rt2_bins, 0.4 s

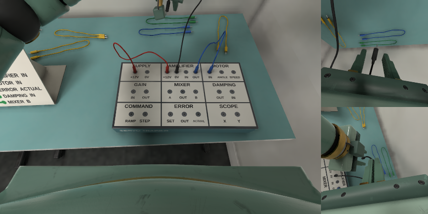R 657 -69 343, 40 54 -74, 90 -7 44, 2. L 659 -24 222, 55 -14 -82, 33 94 6, 40. Base. Head 0 66. Camera 179 0 498, 40 0 -91, 0 -100 0

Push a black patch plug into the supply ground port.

0 128 128 128 128 128 128 254 129 128 128 128 128 128 163 128 128 128 128 128
